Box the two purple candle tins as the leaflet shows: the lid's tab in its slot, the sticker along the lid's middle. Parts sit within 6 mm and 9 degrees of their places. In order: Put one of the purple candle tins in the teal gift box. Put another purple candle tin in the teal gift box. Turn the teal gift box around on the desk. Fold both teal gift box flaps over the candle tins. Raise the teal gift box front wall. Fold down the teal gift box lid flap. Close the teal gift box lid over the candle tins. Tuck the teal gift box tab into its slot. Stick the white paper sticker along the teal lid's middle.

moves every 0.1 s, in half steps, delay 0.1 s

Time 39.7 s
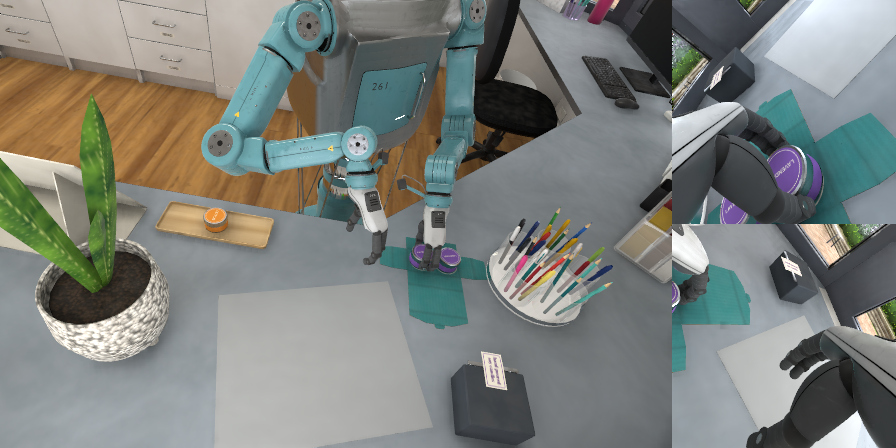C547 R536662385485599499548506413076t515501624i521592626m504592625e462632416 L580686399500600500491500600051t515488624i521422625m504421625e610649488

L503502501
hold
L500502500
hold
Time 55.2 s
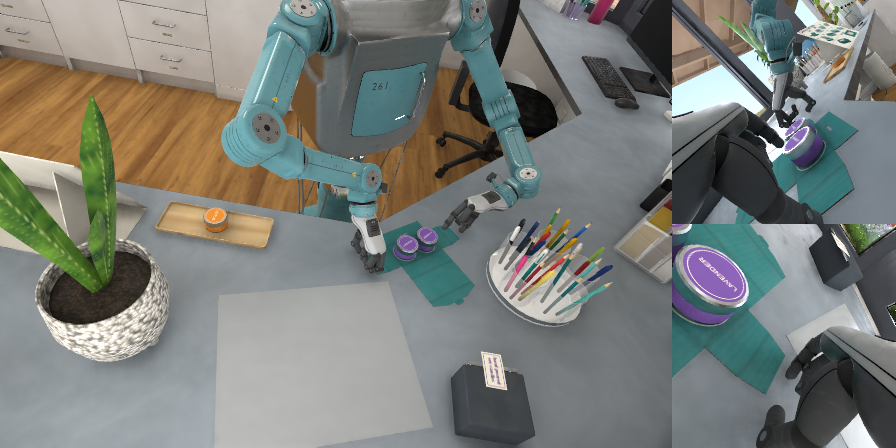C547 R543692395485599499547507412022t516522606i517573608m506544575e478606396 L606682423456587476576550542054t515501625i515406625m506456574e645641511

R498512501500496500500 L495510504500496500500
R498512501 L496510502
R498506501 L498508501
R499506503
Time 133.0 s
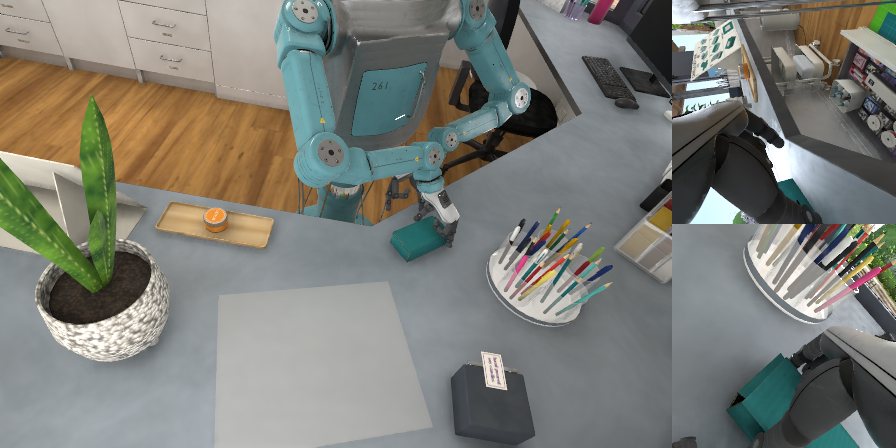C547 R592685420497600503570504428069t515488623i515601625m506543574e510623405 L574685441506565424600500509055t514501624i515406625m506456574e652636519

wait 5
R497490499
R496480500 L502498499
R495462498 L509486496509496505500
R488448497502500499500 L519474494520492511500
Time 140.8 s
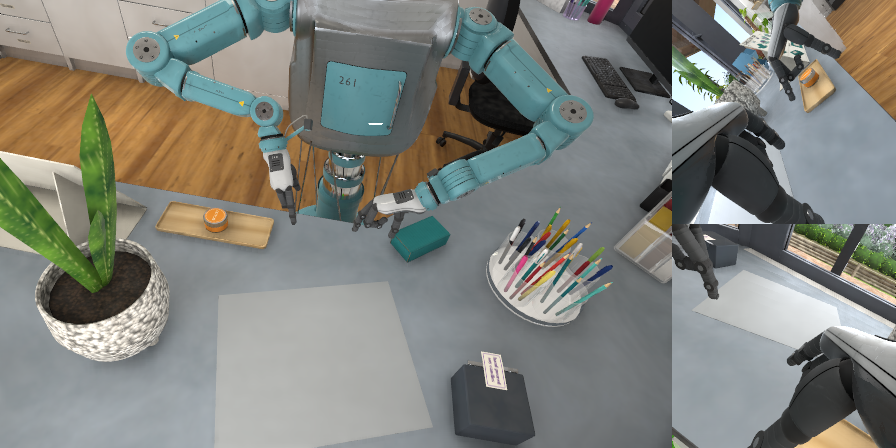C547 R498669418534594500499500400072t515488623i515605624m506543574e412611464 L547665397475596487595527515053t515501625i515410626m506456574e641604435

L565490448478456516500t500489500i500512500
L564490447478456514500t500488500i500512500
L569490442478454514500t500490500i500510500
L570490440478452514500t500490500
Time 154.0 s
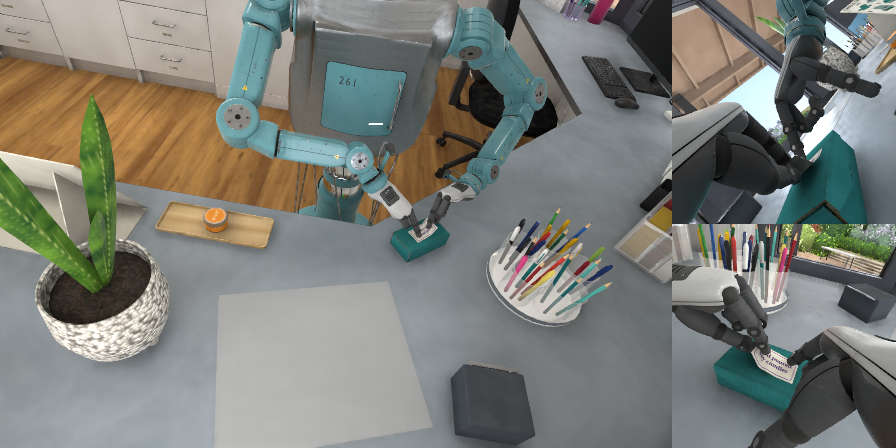C547 R570678422543586527553500415072t515488623i515605624m506543574e463628436 L587677418461574445556566549000t515456624i517446626m506455563e656626508

R500512500
R500510500
R498510501
R498512501501500502500
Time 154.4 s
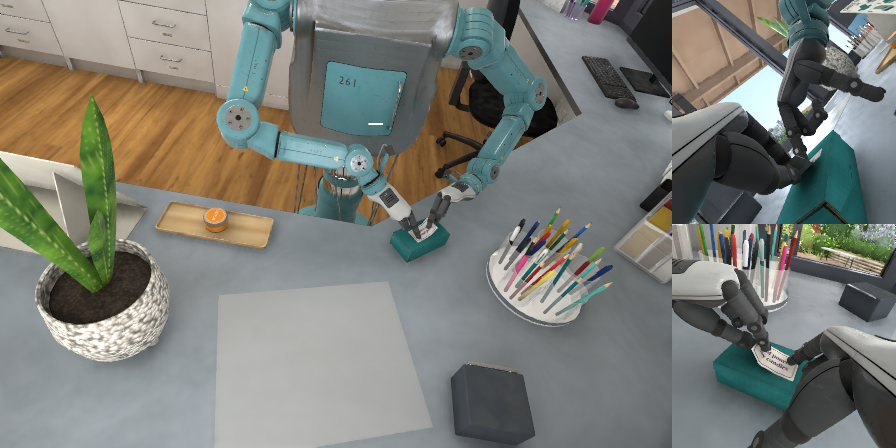C547 R570680422543586526553499415072t515488623i516606624m506543574e463629436 L587677418461574445556566549000t515456624i517446626m506455563e656626508

hold
hold
hold
R500510500i498499500 Lt502495498i501506498
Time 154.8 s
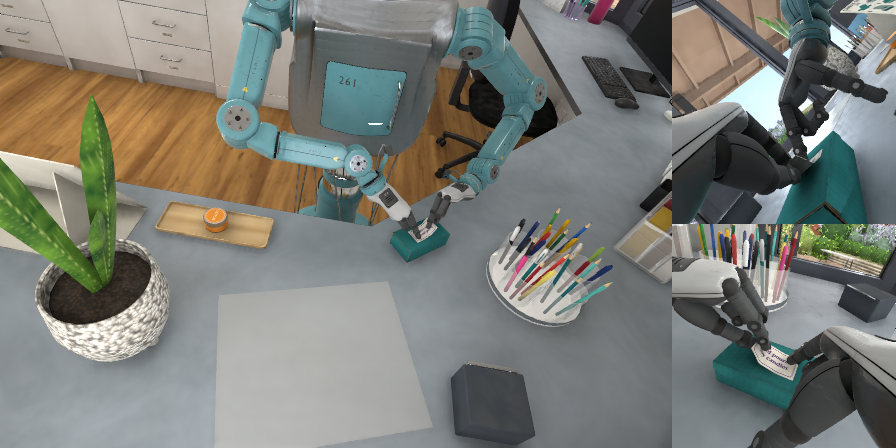C547 R570680422543586525553498415072t515488623i516606624m506543574e463629437 L587677418461574445557566549000t515456624i517446626m506455563e656626508

Lt499500500i500501500
Lt500501500i500499500
Lt500502500i500498500
Li500498500
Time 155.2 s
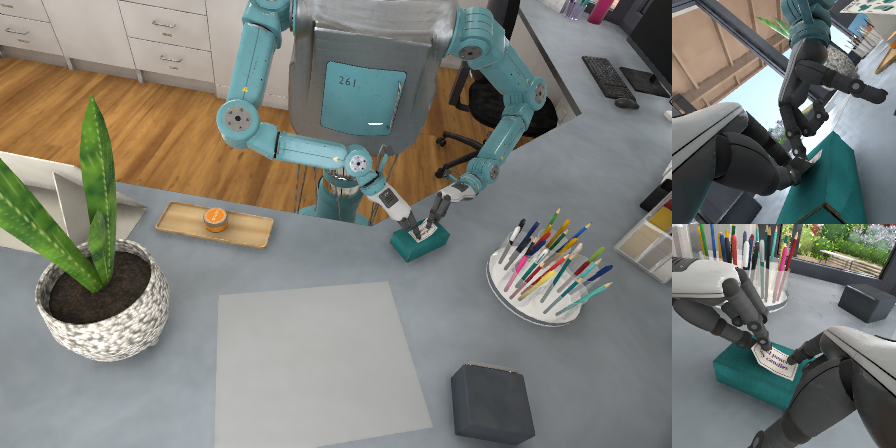C547 R570680422544586525553498415072t515488623i516606623m506543574e463629437 L587677418461574445556566549000t515458625i517445626m506455563e656626508

Lt500503500i499497500
Ri498498501 Lt501510500i499493500m500501504
Lt501511500i499495500
Lt501510500m500501508
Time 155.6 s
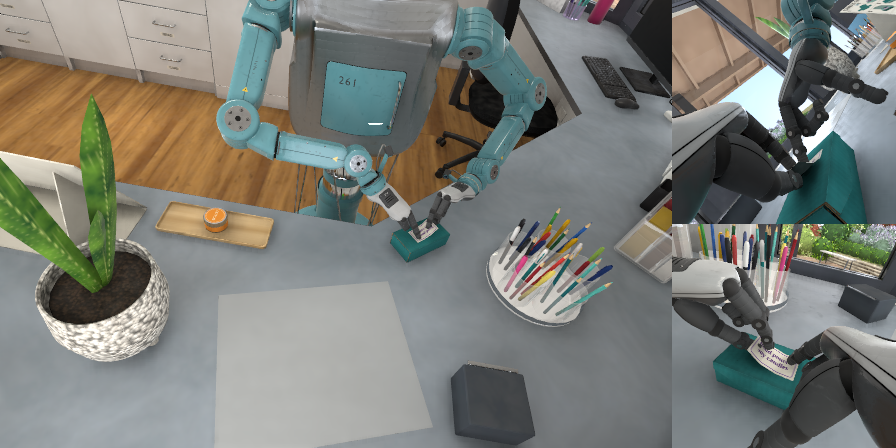C547 R570680422544586525553498415072t515488623i516606624m506543574e463629437 L587677418461574445556566549001t515464624i516440626m506456565e656626508

R497512499i497498500 Lt500507500
R498512501 L501500502t500507500m500499504
Lm500500502
L503500501m500500502
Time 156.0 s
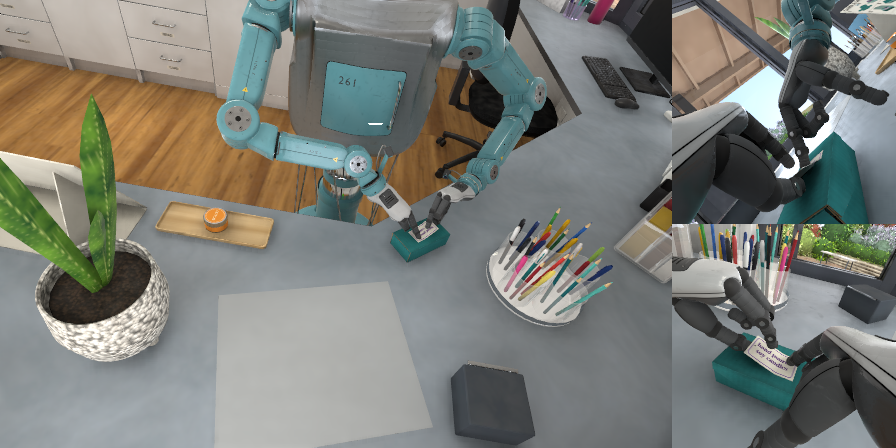C547 R570680422544586525554497416071t515488623i516605624m506543574e463629437 L587676418461574445556566549006t515468623i516439626m506456571e656626508

L503498501m500500502
Ri497500500 L501498502t500504501m500500502
Lt500502501
Ri497500500 Lt500501501
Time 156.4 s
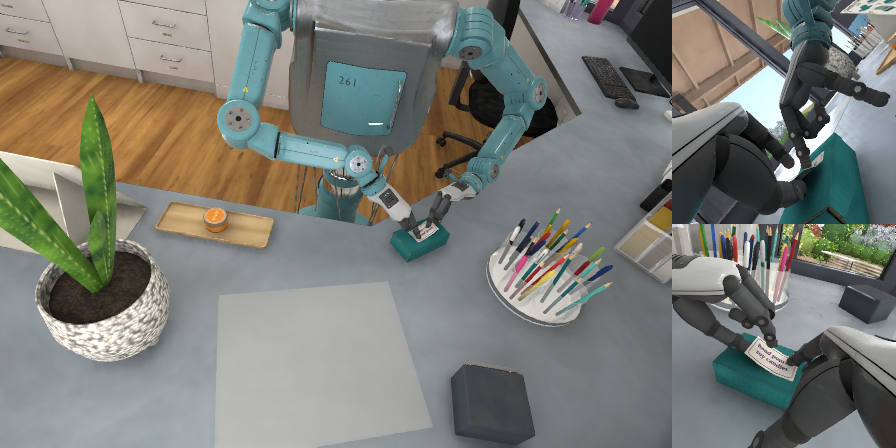C547 R570680422544586525554497416071t515488623i515605624m506543574e463629437 L587676418461574445556566549008t515471624i516439626m506456574e657626508

Ri497500500 Lt500500501
Lt500500501
L503500501t500499501
L508498503
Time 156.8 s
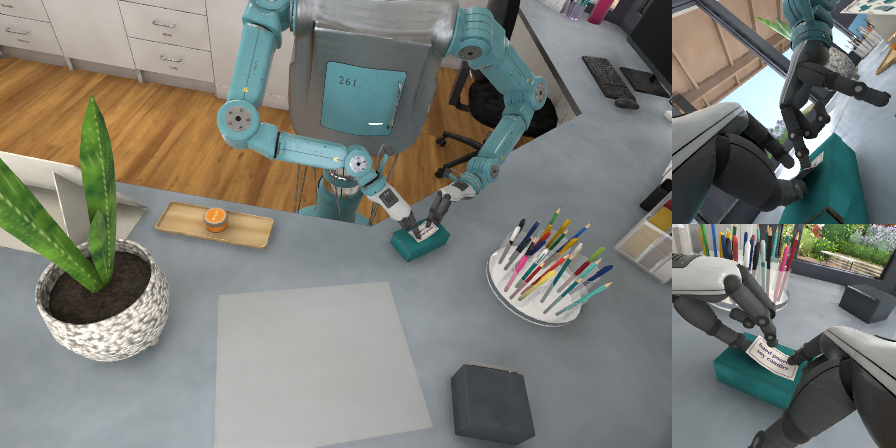C547 R570680422544586525554497416072t515488623i515606624m506543574e463630437 L587676418461574445557566549007t515470625i516439626m506457574e657626508

L514496507t500499501
L520496511t500498500
Ri497499500 L529494516t500498499
L540490522
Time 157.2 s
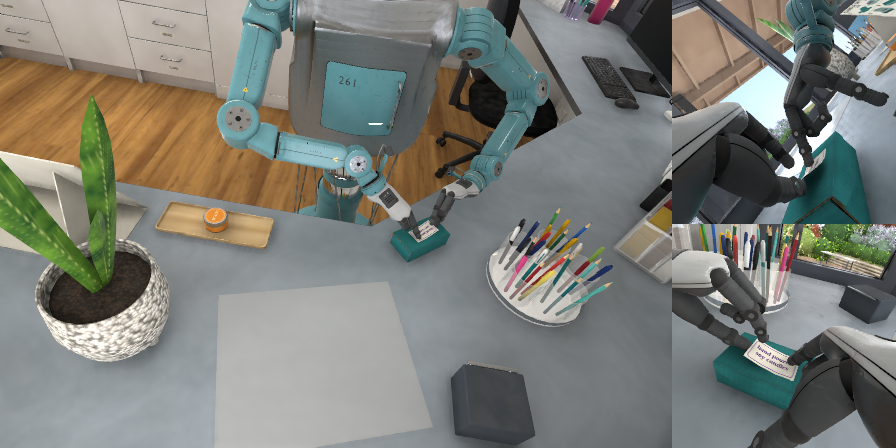C547 R570680422544586525554497416072t515488623i515606624m506543574e463630437 L590675421461574445557566549006t515469625i516439626m506457574e658624510

L549480527
L555466531
L552452530
L544442527
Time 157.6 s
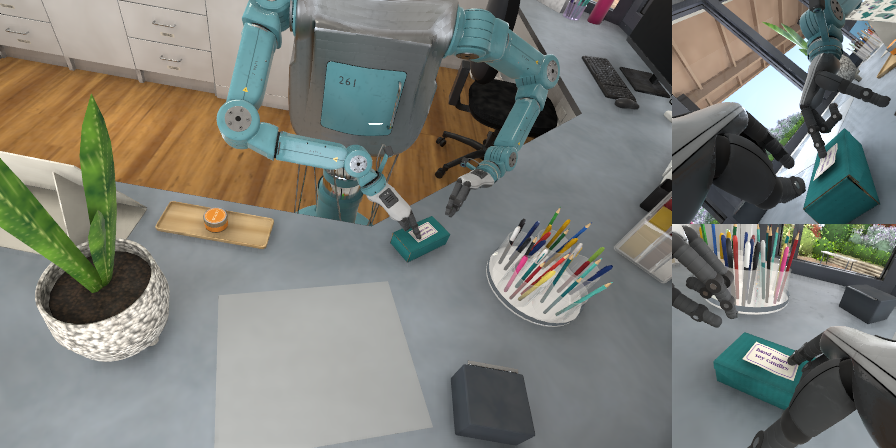C547 R570680422544586525554497416072t515488623i515606623m506543574e463630437 L601669427461574445557566549005t515468624i516439626m506457574e661613516

L531452517
Ri498498501 L514476507
hold
hold
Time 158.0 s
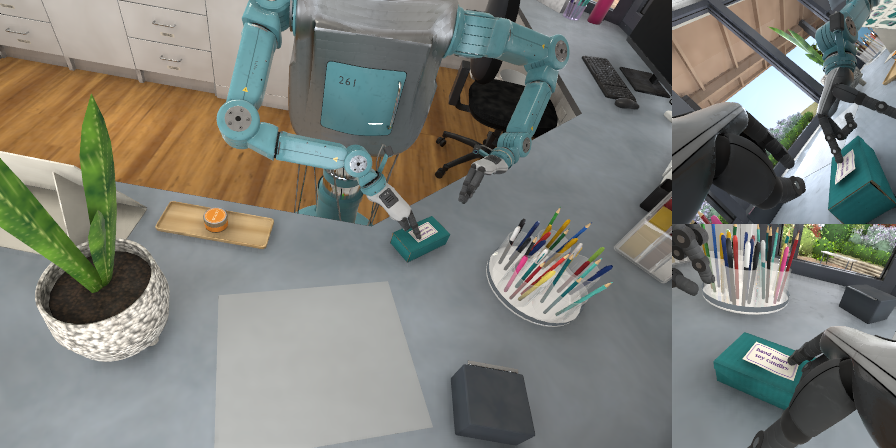C547 R570680422544586525554497416072t515488623i515607623m506543574e463629437 L606661430461574446557566549005t515468624i516439626m506457574e663602520

Ri498497501
hold
L502500499
L504502498
R497510499
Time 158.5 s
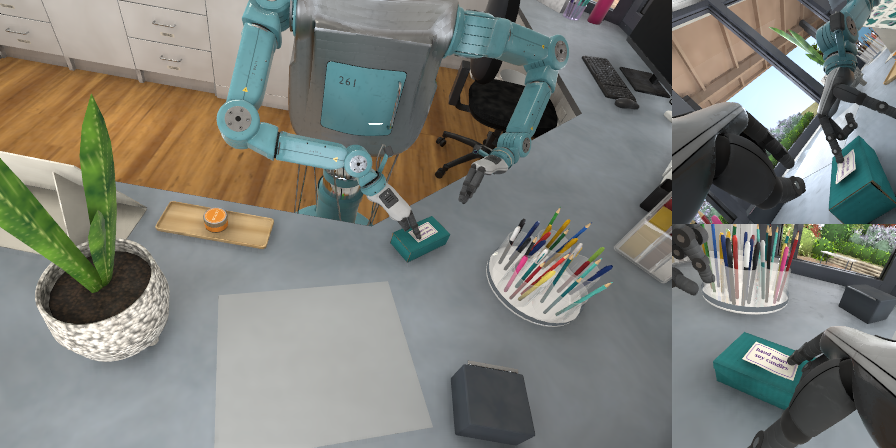C547 R570680422544586525554497416072t515488623i515606624m506543574e463630437 L606661430461574445557566549005t515468624i516439626m506457574e663602520

Ri497497501
R497512499
hold
R498494501503500501500
R497482503503502503500i497496501
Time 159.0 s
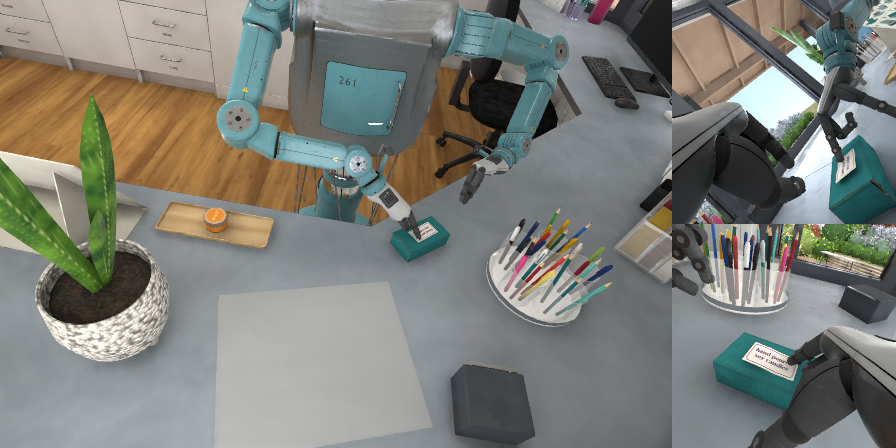C547 R570680422544586525554497416072t515488623i515606624m506543574e463629437 L606661430461574445556566549005t515468624i516439626m506457574e663602520

R506476508i499497501
R520482516503500503500i502501500
R524498516i502503500
R515512509 L500500500
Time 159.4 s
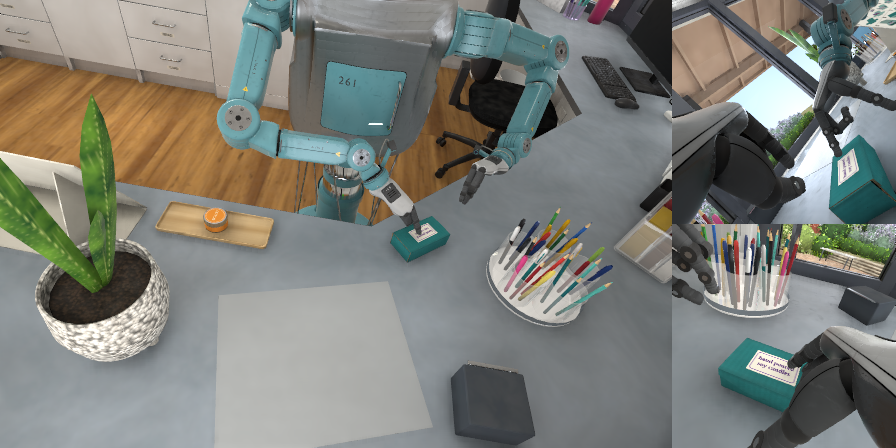C547 R571676424543587526553499415070t515488623i513603624m506543574e465629436 L606661430461574445556566549005t515468624i516439626m506457574e663602520

R507520506
R501522502
R500518500
hold
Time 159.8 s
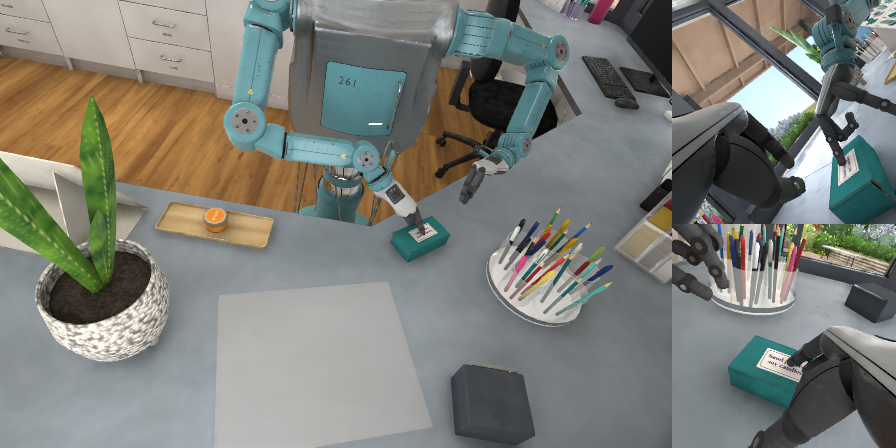C547 R573680426542587527553500415071t515488623i515605624m506543574e467631437 L606661430461574445556566549005t515468624i516439626m506457574e663602520

R500502500i500501500
R505484502
R515476509i500501500e514486487
R527482517
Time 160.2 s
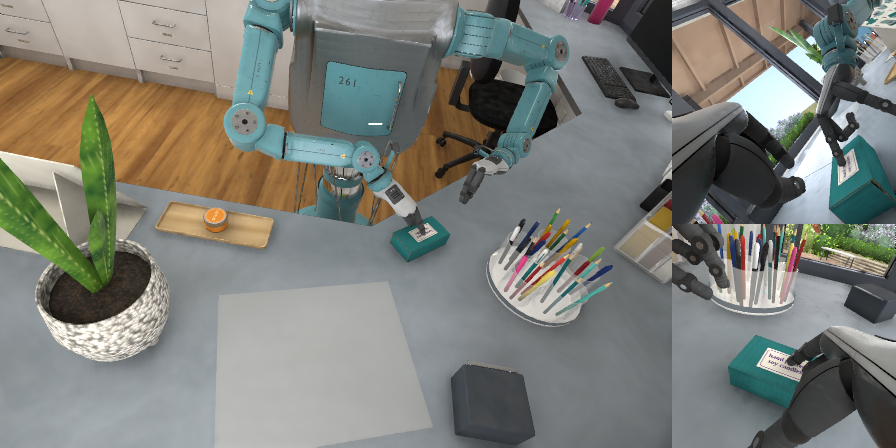C547 R574679426543587526553500415071t515488623i515605624m506543574e467631437 L606662430461574445556566549005t515468624i516439626m506457574e663602520

R527498517
R517510510
R506518504
R501524502
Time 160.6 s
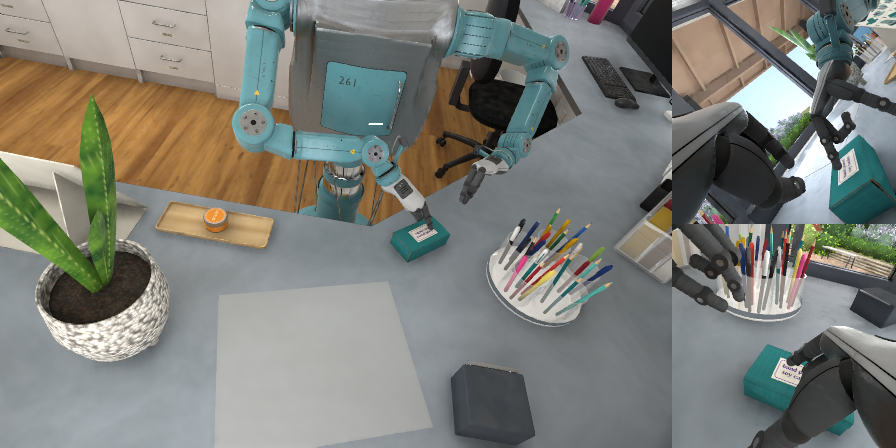C547 R579677429542587527553500415071t515488623i516604624m506543574e472631437 L606661430461574445556566549005t515468624i516439626m506457574e663602520

R500518500
R500510500
hold
Ri499501500
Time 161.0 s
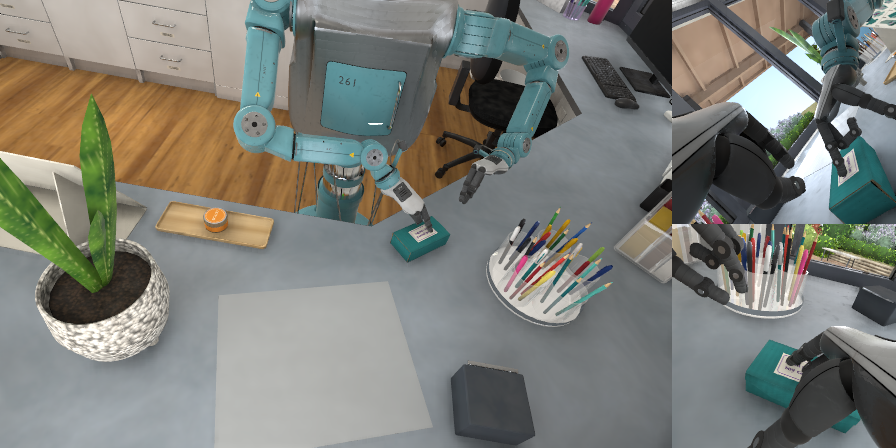C547 R579680429543587526553499415071t515488623i516605624m506543574e472632438 L606661430461574445556566549005t515468624i516439626m506457574e663602520

hold
Ri498501499
hold
R497502499
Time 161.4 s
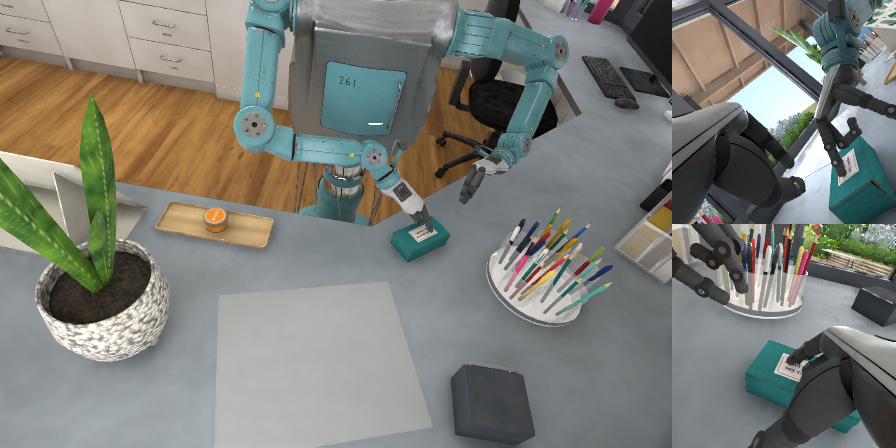C547 R579680429543586526553498415072t515488623i516606624m506543574e472633438 L606661430461574445556566549005t515468624i516439626m506457574e663602520

R497488499i498500500
R489468489
R473448477i500499501
R455444461e455452471
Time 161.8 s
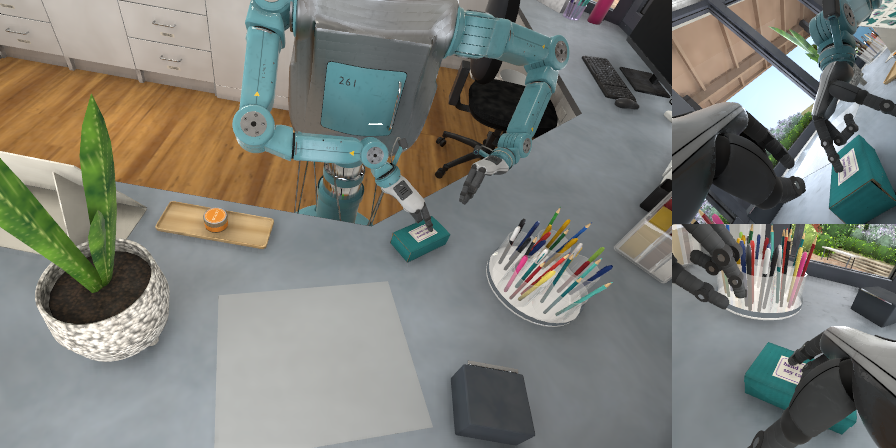C547 R578677428542587526553500415072t515488623i514607623m506543574e471631437 L606662430461574445556566549005t515468624i516439626m506457574e663602520

R439450448e443444472
R431454440e435444480
R427456440e432444488
R434462448e443450494
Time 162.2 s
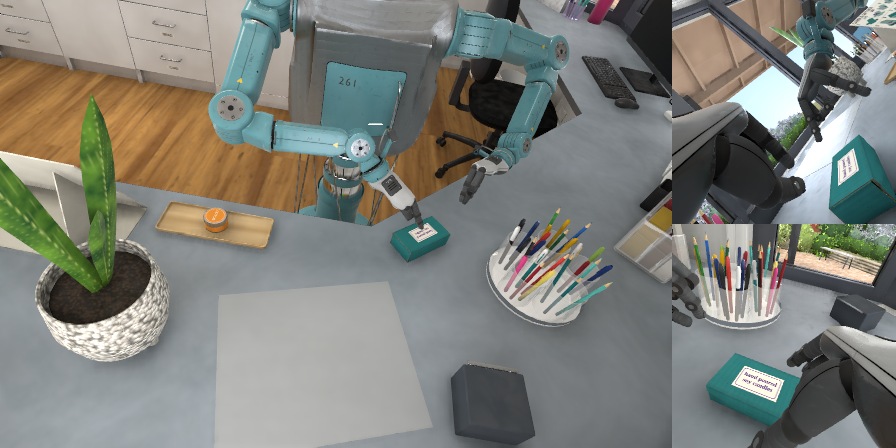C547 R566666418542587526553500415071t515488623i515604624m506543574e459620432 L606661430461574445556566549005t515468624i516439626m506457574e663602520

R452472458e457460496
R471482473
R488492488500500500500
R497498497
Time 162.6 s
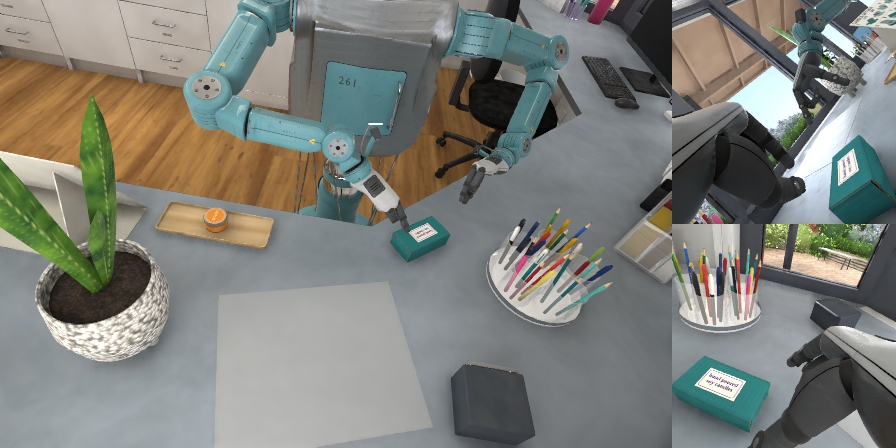C547 R556660409542587527553500415071t515488623i515604624m506543574e450612431 L606661430461574445556566549005t515468624i516439626m506457574e663602520

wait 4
R500502500
hold
hold
hold
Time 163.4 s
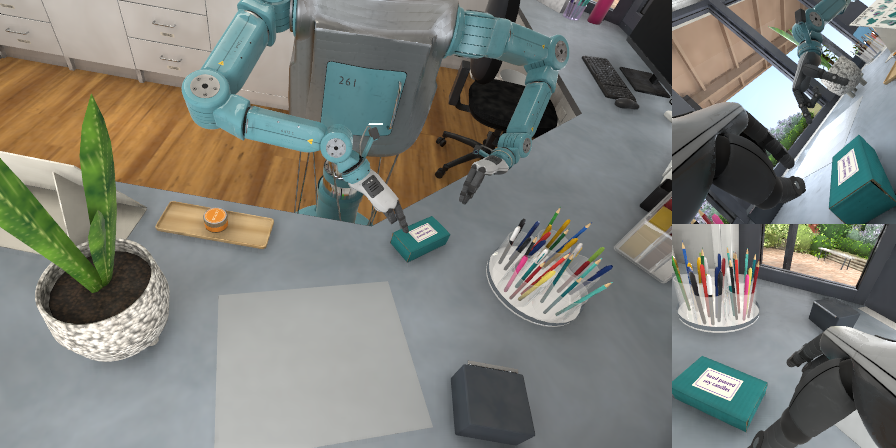C547 R555659408542587527553500415071t515488623i515604624m506543574e450612431 L606661430461574445556566549005t515468624i516439626m506457574e663602520

hold
hold
hold
hold
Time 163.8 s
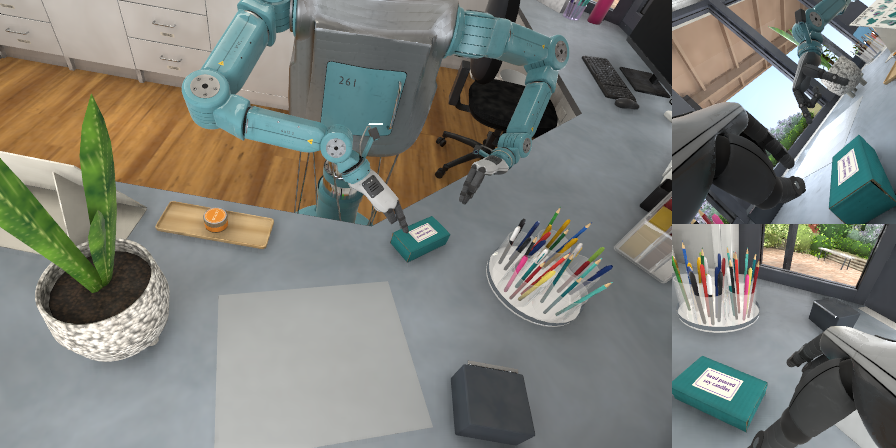C547 R555659408542587527553500415071t515488623i515604624m506543574e450612431 L606661430461574445556566549005t515468624i516439626m506457574e663602520

hold
hold
hold
hold
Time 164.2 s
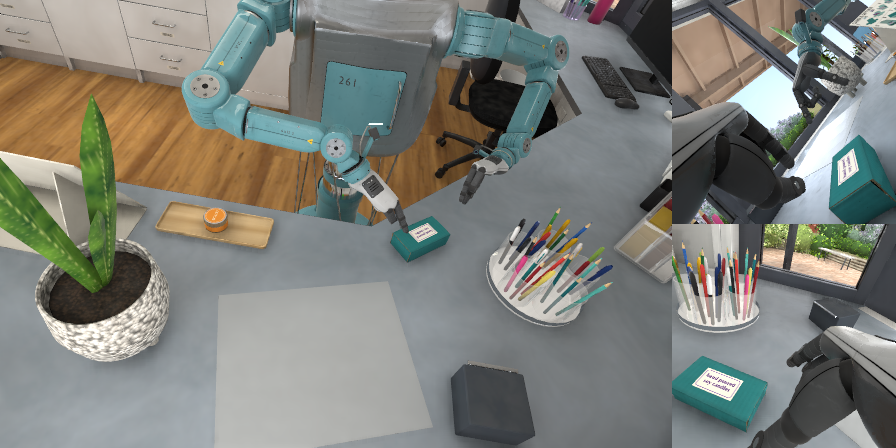C547 R555659408542587527553500415071t515488623i515604624m506543574e450612431 L606661430461574445556566549005t515468624i516439626m506457574e663602520

done
